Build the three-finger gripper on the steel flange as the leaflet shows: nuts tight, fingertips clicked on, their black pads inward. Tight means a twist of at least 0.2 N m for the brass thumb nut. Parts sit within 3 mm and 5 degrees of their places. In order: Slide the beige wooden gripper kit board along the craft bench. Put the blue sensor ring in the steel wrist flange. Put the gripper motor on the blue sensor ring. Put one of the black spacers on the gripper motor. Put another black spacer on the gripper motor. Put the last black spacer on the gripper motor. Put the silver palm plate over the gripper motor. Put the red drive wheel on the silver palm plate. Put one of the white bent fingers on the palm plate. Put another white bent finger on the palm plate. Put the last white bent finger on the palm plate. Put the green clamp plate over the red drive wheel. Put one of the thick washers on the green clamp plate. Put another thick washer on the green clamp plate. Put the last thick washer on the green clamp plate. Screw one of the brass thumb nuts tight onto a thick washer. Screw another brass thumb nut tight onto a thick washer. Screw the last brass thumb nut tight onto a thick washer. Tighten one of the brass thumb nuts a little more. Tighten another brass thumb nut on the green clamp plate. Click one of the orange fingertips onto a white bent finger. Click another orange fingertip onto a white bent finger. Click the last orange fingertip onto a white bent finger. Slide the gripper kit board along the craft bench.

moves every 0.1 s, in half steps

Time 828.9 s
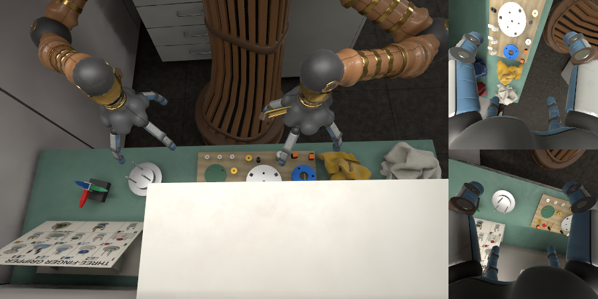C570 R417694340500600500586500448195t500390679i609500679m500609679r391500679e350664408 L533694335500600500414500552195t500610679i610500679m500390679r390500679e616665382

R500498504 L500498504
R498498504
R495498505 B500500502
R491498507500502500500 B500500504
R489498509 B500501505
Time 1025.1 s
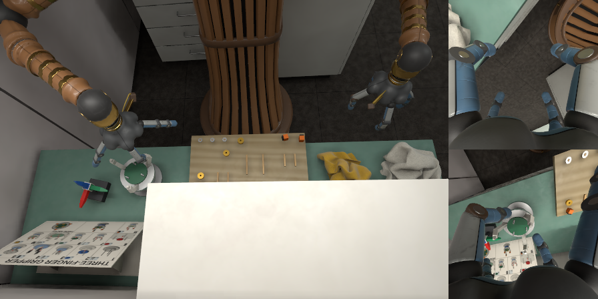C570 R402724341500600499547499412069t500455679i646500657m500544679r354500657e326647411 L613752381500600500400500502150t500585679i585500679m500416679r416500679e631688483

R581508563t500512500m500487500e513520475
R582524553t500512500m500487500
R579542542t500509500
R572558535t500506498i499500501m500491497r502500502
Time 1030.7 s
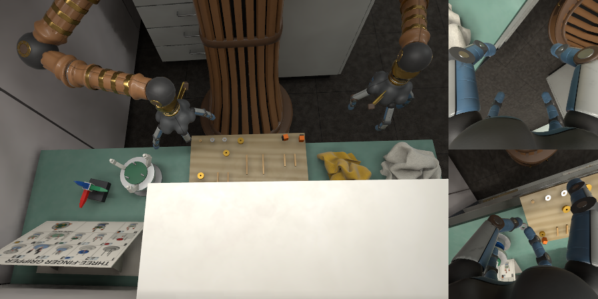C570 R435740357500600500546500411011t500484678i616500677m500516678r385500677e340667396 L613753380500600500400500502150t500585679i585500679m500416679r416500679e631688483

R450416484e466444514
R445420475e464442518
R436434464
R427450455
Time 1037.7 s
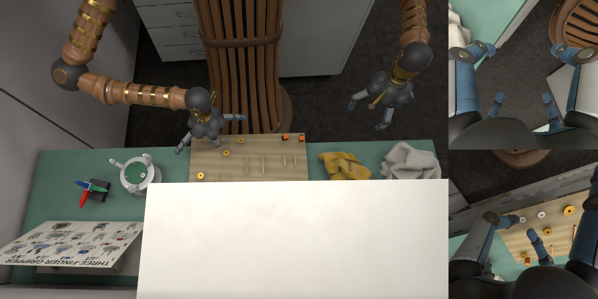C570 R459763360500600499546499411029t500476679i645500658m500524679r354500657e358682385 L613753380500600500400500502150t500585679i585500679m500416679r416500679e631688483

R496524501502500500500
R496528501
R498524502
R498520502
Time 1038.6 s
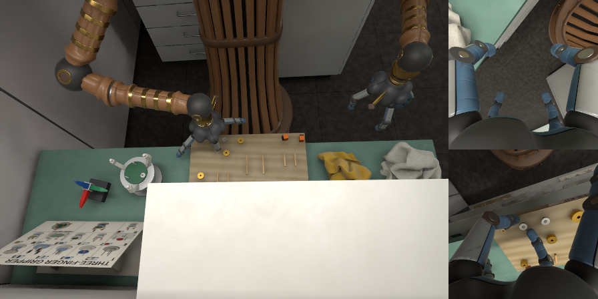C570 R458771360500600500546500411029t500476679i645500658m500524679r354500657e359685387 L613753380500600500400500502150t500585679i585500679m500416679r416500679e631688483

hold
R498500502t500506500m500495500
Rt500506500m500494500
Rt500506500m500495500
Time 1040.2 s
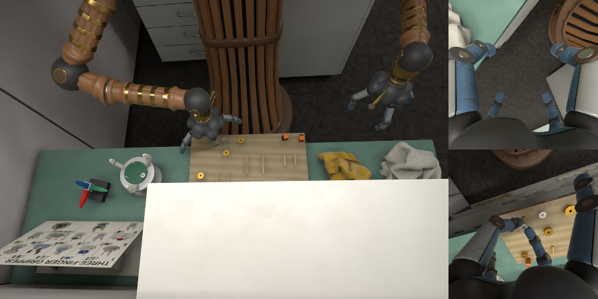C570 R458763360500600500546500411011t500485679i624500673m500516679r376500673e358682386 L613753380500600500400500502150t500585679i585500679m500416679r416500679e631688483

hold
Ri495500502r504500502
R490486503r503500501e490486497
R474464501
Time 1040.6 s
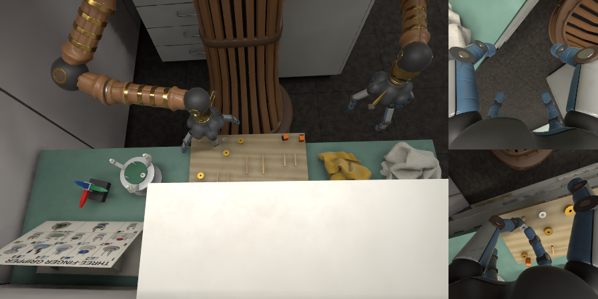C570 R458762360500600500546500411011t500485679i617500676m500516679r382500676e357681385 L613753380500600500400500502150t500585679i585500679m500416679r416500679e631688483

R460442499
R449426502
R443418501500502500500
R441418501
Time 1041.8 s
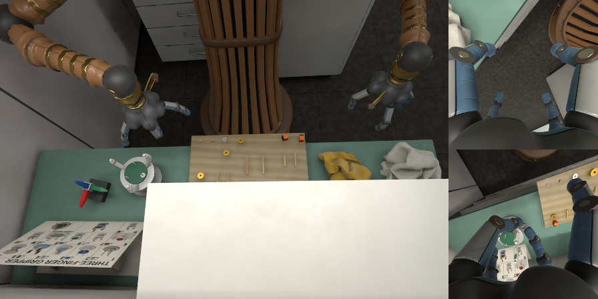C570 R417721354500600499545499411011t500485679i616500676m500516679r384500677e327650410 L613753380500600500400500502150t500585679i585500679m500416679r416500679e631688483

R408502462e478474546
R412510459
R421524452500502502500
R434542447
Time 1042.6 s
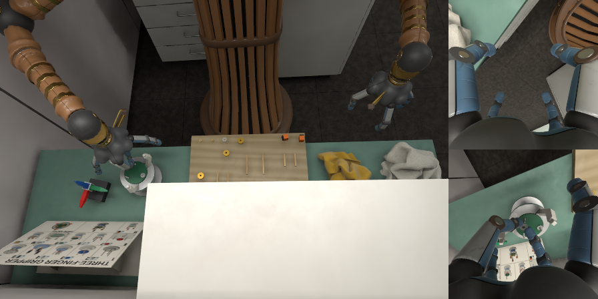C570 R388738331500600501543500410011t500485679i616500677m500516679r384500677e326653414 L613752380500600500400500502150t500585679i585500679m500416679r416500679e631688483

R501532492
R502512500
hold
hold
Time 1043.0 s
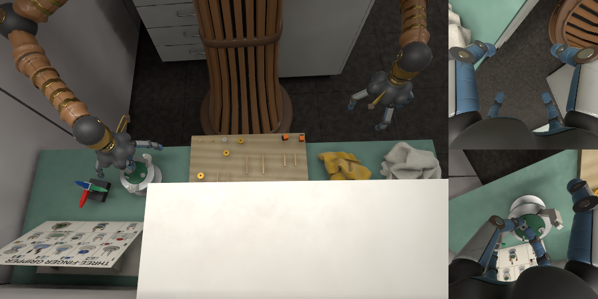C570 R388742330500600500543500410011t500485679i616500676m500516679r384500677e327655413 L613752380500600500400500502150t500585679i585500679m500416679r416500679e631688483

hold
R502500500
hold
R502500500
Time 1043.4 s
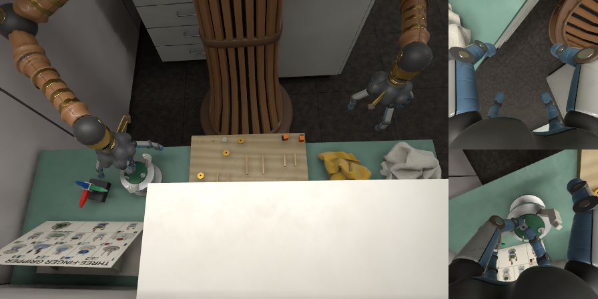C570 R388742330500600500543500410011t500485679i616500676m500516679r384500677e327655413 L613753380500600500400500502150t500585679i585500679m500416679r416500679e631688483

hold
hold
hold
R501502504
R501506504
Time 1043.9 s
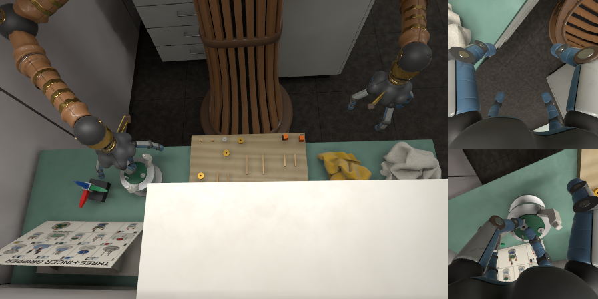C570 R389743330500600500543500410011t500485679i616500677m500516679r384500677e327655413 L613752380500600500400500502150t500585679i585500679m500416679r416500679e631688483

R501508504
R500508502
R500508502
R500508502m498489494r501500500
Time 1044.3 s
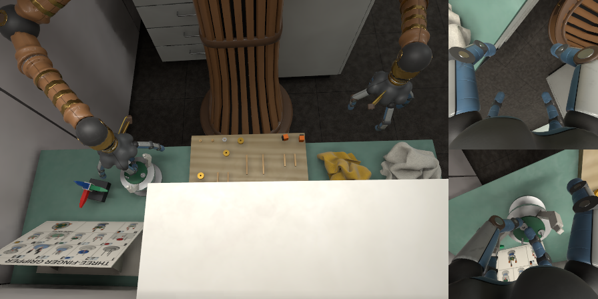C570 R389745330500600500543500410011t500485679i616500676m500516679r384500677e328656413 L613752380500600500400500502150t500585679i585500679m500416679r416500679e631688483

R500510502
R500512502
R500508502
Rm501489494
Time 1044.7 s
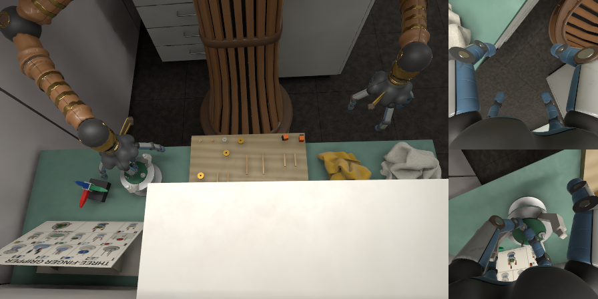C570 R389747330500600500543500410011t500485679i616500677m499516678r385500677e328657413 L613752380500600500400500502150t500585679i585500679m500416679r416500679e631688483

hold
hold
Rt500504498m500495497
Rt500501500m499500500
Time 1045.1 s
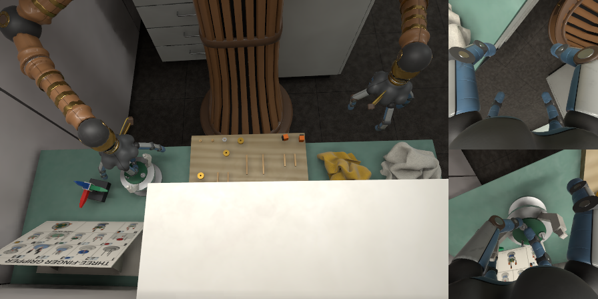C570 R389747330500600500543500410012t500485679i616500676m499516678r385500677e328657413 L613753380500600500400500502150t500585679i585500679m500416679r416500679e631688483

Rt500499500m500501500
Rt500499499m500502500
Rt500498499m500503500
Rt500497499i502500499m500504500r498500499
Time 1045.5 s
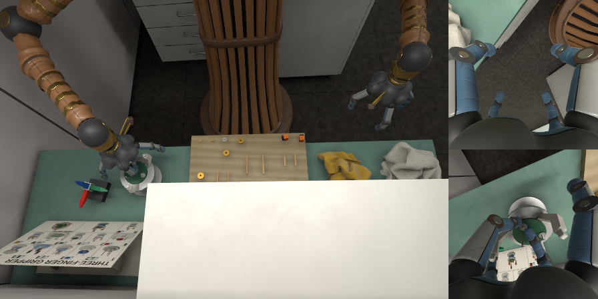C570 R389747330500600500543500410015t500482679i616500676m499517678r385500677e328658413 L613753380500600500400500502150t500585679i585500679m500416679r416500679e631688483

Rt500493500i513500493m500508501r487500493
Rt500495500i521500489m501509502r483500491
Ri518500489m501509502r479500487
Ri515500489m501507502r483500489
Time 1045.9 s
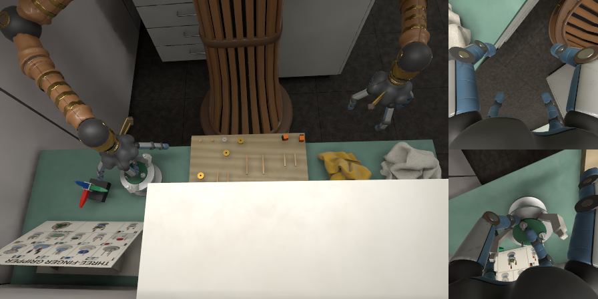C570 R389747330500600500543500410027t500477679i637500666m500524678r368500668e328658413 L613752380500600500400500502150t500585679i585500679m500416679r416500679e631688483

R502486502i508500493m501506502r488500491
R508458503500498500500i511500491r493500495
R519432508500492500500t500499500i503500497m500499500r496500497e494466487
R534418514500486500500i505500496m500496499e492454481
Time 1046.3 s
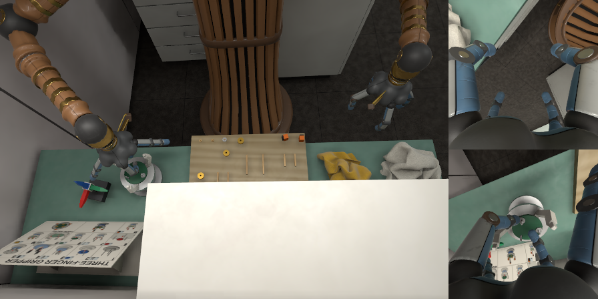C570 R390741331500600500544500410033t500476679i642500661m500529679r355500659e327653413 L613752380500600500400500502150t500585679i585500679m500416679r416500679e631688483

R550414520500482500500i505500496e497454473
R561418526502480500500i503500497m500498500
R575434530502478500500i503500497
R589456533502478498500i502500498
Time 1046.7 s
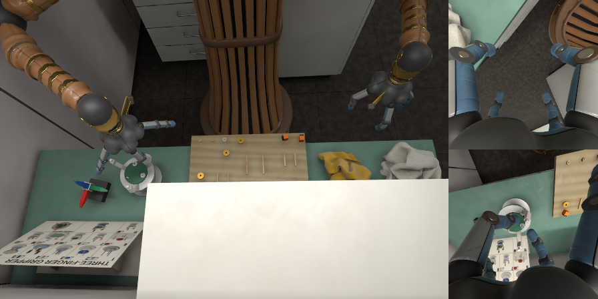C570 R404722336499600499558500419030t500476679i644500659m500525679r355500659e327645406 L613752380500600500400500502150t500585679i585500679m500416679r416500679e631688483

R596478536502480498500r498500498e525500443
R600498537500480500500e532506436
R596518538500478500500e538518436
R594534538502478498500e544532439
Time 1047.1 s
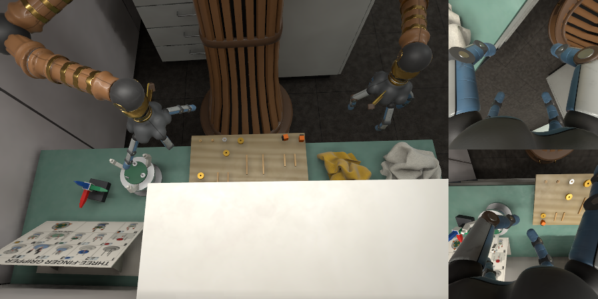C570 R426721344499600499570500429030t500476679i646500658m500525679r356500659e334646393 L613753380500600500400500502150t500585679i585500679m500416679r416500679e631688483

R588548535502480498500e547540443
R581560532500482498500
R575568530500482498500
R573572529500482498500
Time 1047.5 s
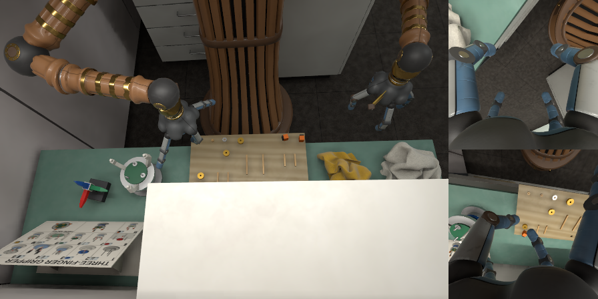C570 R444734350500600500580501440030t500476679i646500658m500525679r356500659e345656381 L613753380500600500400500502150t500585679i585500679m500416679r416500679e631688483

R571574529498480498500
R571574529498480500500
R569572529498482500500
R567570529500482498500e560542469
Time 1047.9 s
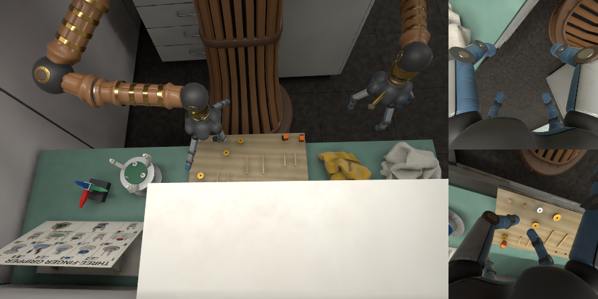C570 R460751356499600500588501453030t500476679i646500658m500525679r356500659e359668373 L613753380500600500400500502150t500585679i585500679m500416679r416500679e631688483

R559562526500484498500e554534474
R544548520498488498500
R527530511498492498500
R509512507
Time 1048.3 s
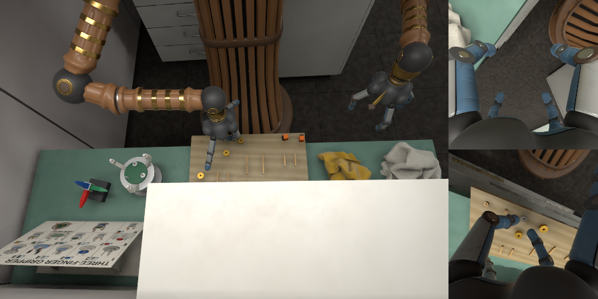C570 R471762360500600500592500461030t500476679i646500658m500525679r356500659e369674369 L613753380500600500400500502150t500585679i585500679m500416679r416500679e631688483

hold
hold
hold
hold
R496498501
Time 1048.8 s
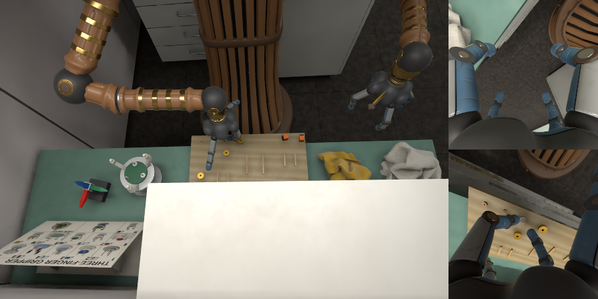C570 R471762360500600500592500462030t500476679i646500658m500525679r356500659e369674369 L613753380500600500400500502150t500585679i585500679m500416679r416500679e631688483

hold
hold
hold
R498512502
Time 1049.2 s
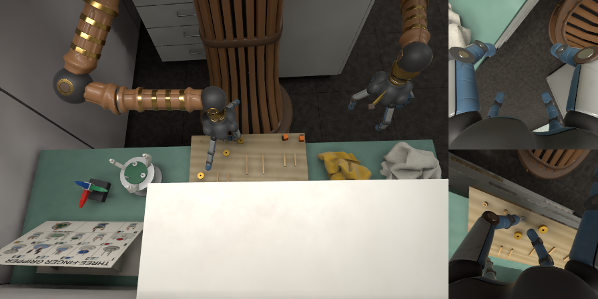C570 R471762360500600500592500462030t500476679i646500658m500525679r356500659e368674369 L613753380500600500400500502150t500585679i585500679m500416679r416500679e631688483

R498526500
R498530500
R498526502
R498522504
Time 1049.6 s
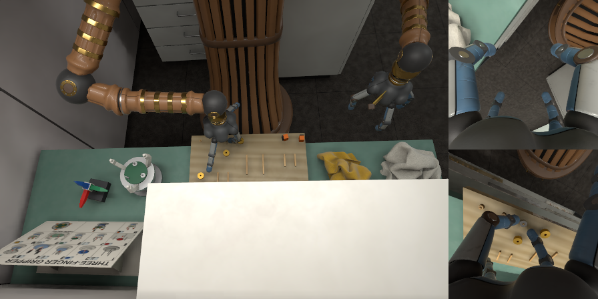C570 R471768360500600500592500462030t500476679i646500658m500525679r356500659e369677370 L613753380500600500400500502150t500585679i585500679m500416679r416500679e631688483

R498518502500500500500
R500510502
hold
hold
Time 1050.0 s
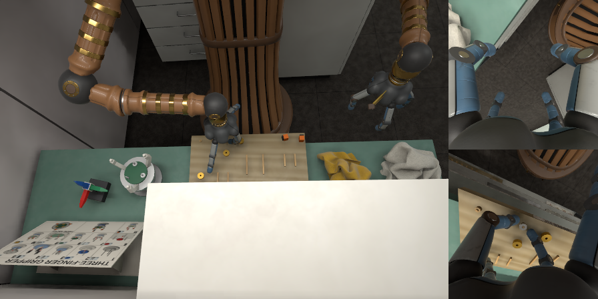C570 R471771360500600500592500462030t500476679i646500658m500525679r356500659e370678371 L613753380500600500400500502150t500585679i585500679m500416679r416500679e631688483

Rt500502500m500497500r498500498
Rt500505500m500495500
Rm500495500
Rt500505500m500495500
Rt500505500m500495500
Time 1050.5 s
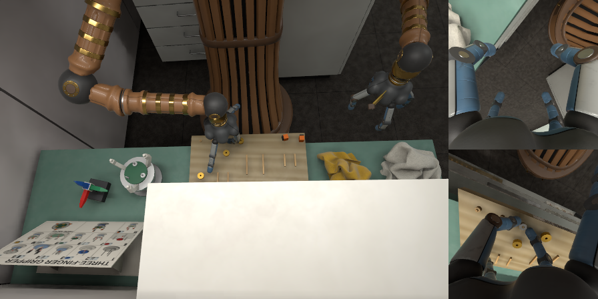C570 R471771360500600500592500462019t500481679i646500658m500520679r357500660e370678371 L613753380500600500400500502150t500585679i585500679m500416679r416500679e631688483

Rt500505500m500495500
Rt500505500m500494500
Rt500502499m500496498
R496498501t500505497i496500504m500492495r500500499
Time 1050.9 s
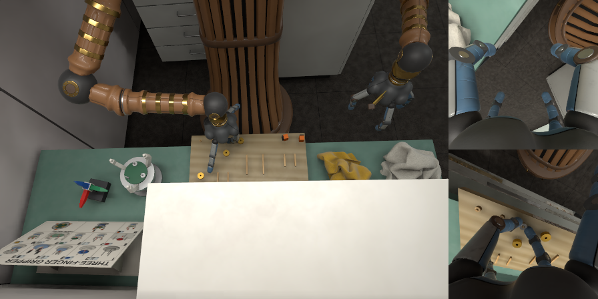C570 R471770360500600500592500462013t500484680i646500658m500517680r357500660e369678371 L613753380500600500400500502150t500585679i585500679m500416679r416500679e631688483

R496490501t500508495i492500506m500488492r504500504
R498476502t500508495i492500506r507500506
R500464502t500509495i492500506m500488494r507500506
R500460502i492500506r507500505
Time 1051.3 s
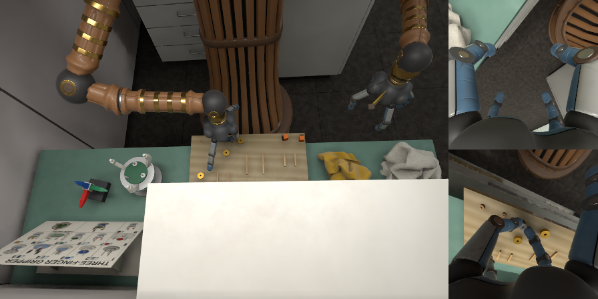C570 R471766360500600500592500462011t500485679i637500665m500516678r364500666e369676370 L613753380500600500400500502150t500585679i585500679m500416679r416500679e631688483

R500474502i492500505r506500504
R498492502i492500505r503500502
Ri492500505
Ri492500505r498500499
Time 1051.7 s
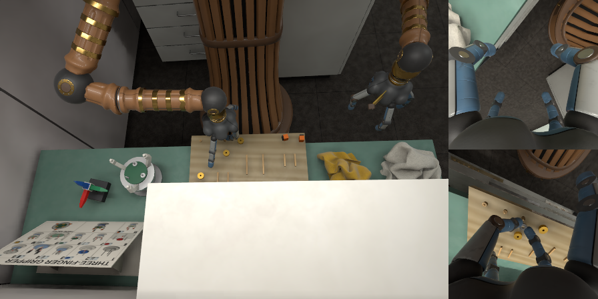C570 R471763360500600500592500462011t500485679i627500671m500516679r373500672e368675370 L613753380500600500400500502150t500585679i585500679m500416679r416500679e631688483

R494496499i491500505
R477480491
R456462480e461460505
R437446472i497500501m500487493
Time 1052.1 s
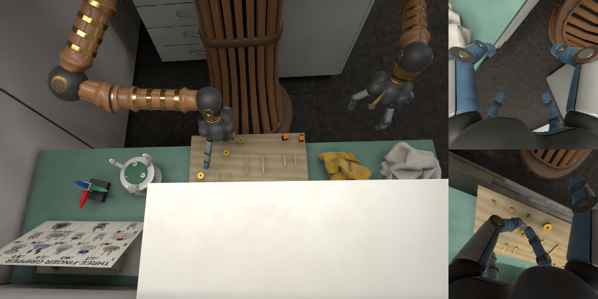C570 R466758358500600500592500462011t500485679i619500676m500516679r371500671e364670370 L613753380500600500400500502150t500585679i585500679m500416679r416500679e631688483

R427438469
R424434466500502500500
R424436464
R426436464
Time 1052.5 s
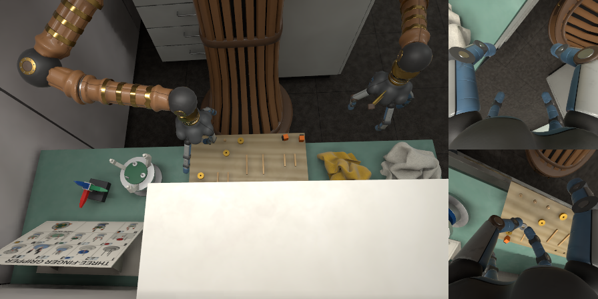C570 R450744350500600500592499461011t500485679i616500677m500516679r371500671e350658376 L613753380500600500400500502150t500585679i585500679m500416679r416500679e631688483

R426436466
R422438464e454436530
R418444461
R416452459500502500500
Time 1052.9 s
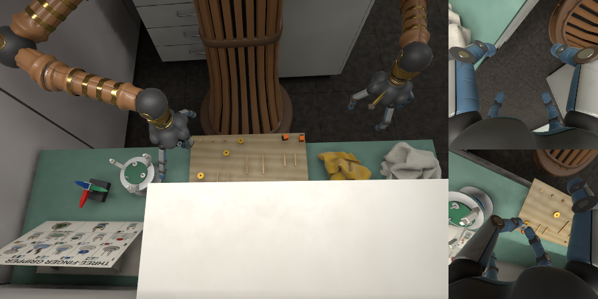C570 R433731341500600500592500461011t500485679i616500677m500516679r371500671e339644384 L613753380500600500400500502150t500585679i585500679m500416679r416500679e631688483

R412462459
R408474458500502502500
R407484456
R405496456e478476533
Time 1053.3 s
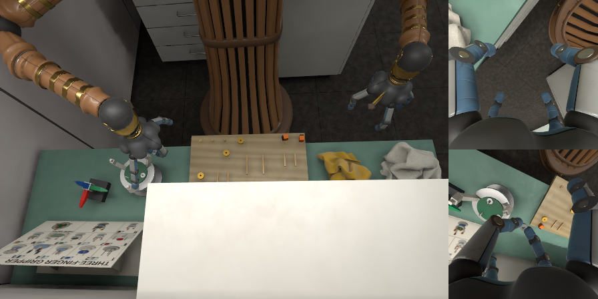C570 R413725331500600500592500460011t500485679i616500677m500516679r371500671e331638394 L613753380500600500400500502150t500585679i585500679m500416679r416500679e631688483

R407508456
R409522456
R412536461500502502500
R424550466
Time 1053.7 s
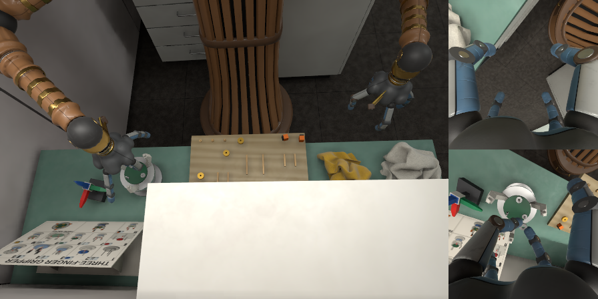C570 R393729322500600501591500459011t500485679i616500677m500516679r371500671e328637400 L613752380500600500400500502150t500585679i585500679m500416679r416500679e631688483

R437558472e501524506
R462554483e504522500
R485542494e504518499
R498522500
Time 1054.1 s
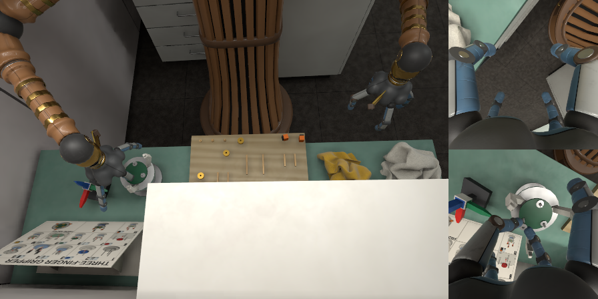C570 R383741317500600501591500459011t500485679i616500677m500516679r371500671e329642401 L613752380500600500400500502150t500585679i585500679m500416679r416500679e631688483

hold
hold
hold
R500500502
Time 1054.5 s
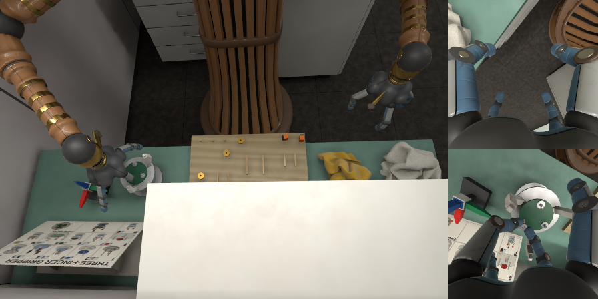C570 R383742317499600500591501459011t500485679i616500677m500516679r371500671e329643401 L613752380500600500400500502150t500585679i585500679m500416679r416500679e631688483

hold
hold
R502500502
hold
hold
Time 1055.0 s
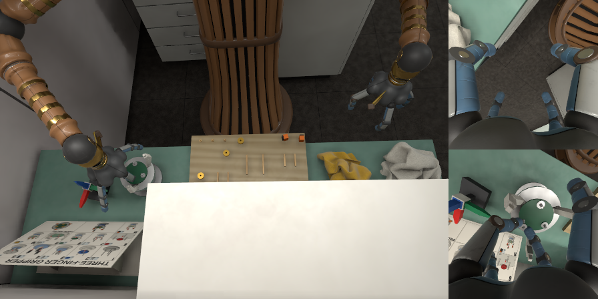C570 R383742317499600500591501459011t500485679i616500677m500516679r371500671e329643401 L613752380500600500400500502150t500585679i585500679m500416679r416500679e631688483

hold
R500502504498500498500
R500508504
R500508504
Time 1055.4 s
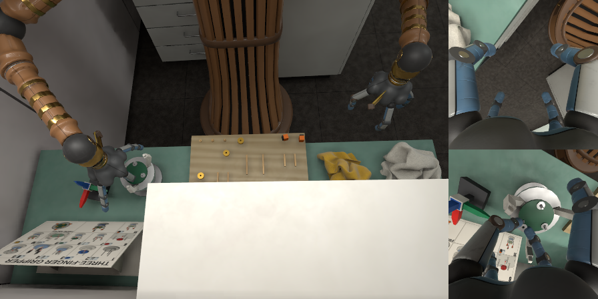C570 R383743317500600499591499459011t500485679i616500677m500516679r371500671e329644402 L613752380500600500400500502150t500585679i585500679m500416679r416500679e631688483

R502506502
R502508500
R500510502
R500512502
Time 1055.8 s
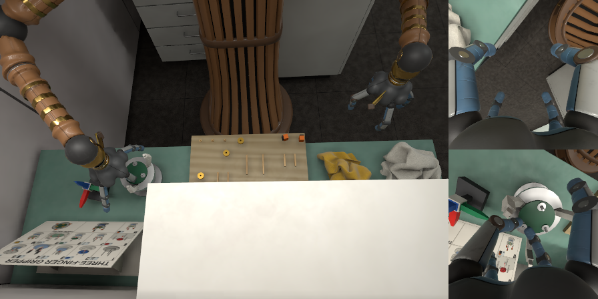C570 R383746317500600500591500459011t500485679i616500677m500516679r371500671e329645402 L613753380500600500400500502150t500585679i585500679m500416679r416500679e631688483

R500512502
R502506502
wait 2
R500500502t500504498m500494497
Rt500501500m500499500
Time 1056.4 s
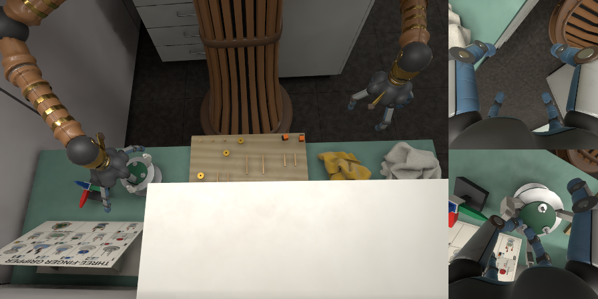C570 R384747317500600499591499459013t500484679i616500677m500517679r371500671e329646402 L613753380500600500400500502150t500585679i585500679m500416679r416500679e631688483

Rt500499500m500501500
Rt500498500m500502500
Rt500498500m500502500
Rt500497500m500503500
Rt500492500i512500494m500507500r493500495
Rt500491500i517500491m500508500r492500494
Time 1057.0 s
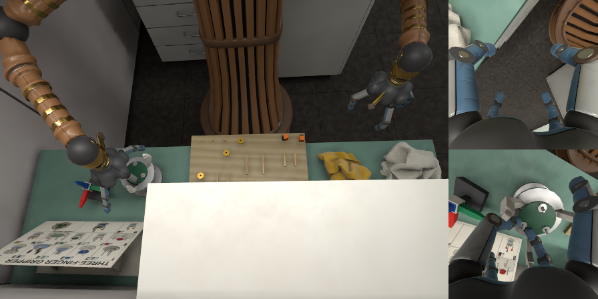C570 R384747317500600500591499459023t500479678i623500674m500521678r368500669e329646402 L613753380500600500400500502150t500585679i585500679m500416679r416500679e631688483

Rt500492500i517500490m500507500r492500494
Rt500498500i516500489m500505500r492500493
R500484502t500502500i513500490r491500492
R500458502i509500493m500502501
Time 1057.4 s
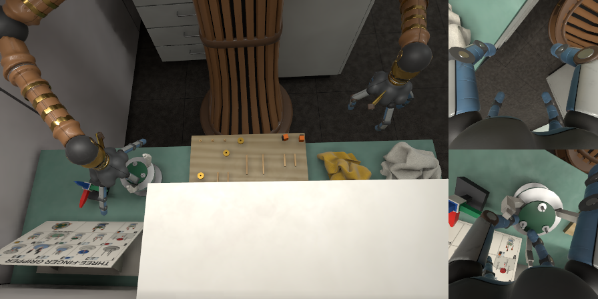C570 R383746317500600499591499459032t500475679i641500662m500527678r359500662e329646402 L613752380500600500400500502150t500585679i585500679m500416679r416500679e631688483

R512440503t500497500m500503500r495500496
R533436506i502500498m500502500e500466484
R558446505m500501500e510470467
R582468508i502500498
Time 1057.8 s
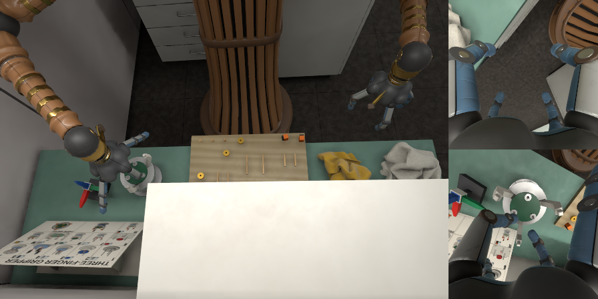C570 R393732318500600499591499459037t500472679i643500660m500529679r354500658e329639399 L613752381500600500400500502150t500585679i585500679m500416679r416500679e631688483

R594486510i504500497
R597498510
R595512510i502500498e537518444
R591530511500498498500e541528447
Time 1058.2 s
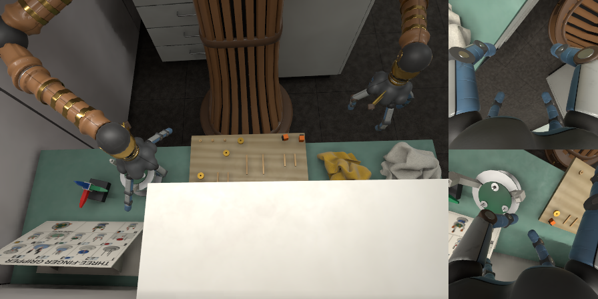C570 R411733319500600499591500459037t500472679i646500657m500529679r354500658e335642388 L613753380500600500400500502150t500585679i585500679m500416679r416500679e631688483

R585544511e542534451
R579552510e546544455
R573560509500498500500e547548460
R571564509e549550462
